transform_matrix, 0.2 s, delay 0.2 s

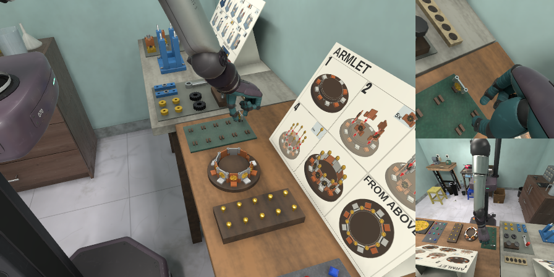R 577 127 64, 0 2 -100, 91 41 0, 10, tips 15 29 124, 15 64 126, 6 44 74, -10 40 66, -22 39 60. Base. Camera 357 -486 525, 15 75 -64, 97 -24 -7
matrix: -0.411 0.912 -0.003 0.577 0.912 0.411 0.016 0.127 0.016 0.004 -1.000 0.064; gripper: 0.010; thumb: 0.015 0.029 0.124; index: 0.015 0.064 0.126; middle: 0.006 0.044 0.074; ring: -0.010 0.040 0.066; little: -0.022 0.039 0.060
base: 0.000 0.000 0.000

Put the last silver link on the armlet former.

matrix: -0.012 1.000 -0.002 0.595 1.000 0.012 -0.001 0.182 -0.001 -0.002 -1.000 0.054; gripper: 0.009; index: 0.016 0.064 0.126; middle: 0.006 0.043 0.075; little: -0.021 0.039 0.059
